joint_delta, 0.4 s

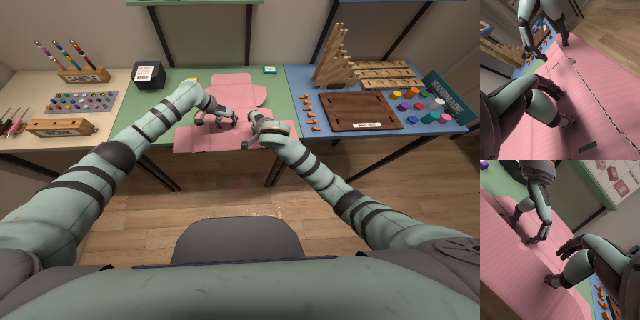R joints 30 21 -35 112 22 -87 67, 510 -70 58, 30 5 -95, 94 16 30, 43, tips 13 12 104, 18 68 105, 3 68 105. L joints 58 24 -42 67 96 -76 -23, 553 31 15, 1 0 -100, -19 98 0, 40, tips 11 -13 104, 18 -66 105, 3 -66 105. Torso joints 240. Base. Camera 122 -2 545, 45 -3 -89, -4 -100 1

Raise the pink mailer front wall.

R446493495598495425520493t499507499m500499500 L491493499486496509484499t509499500i501500500m500498501 B500500500
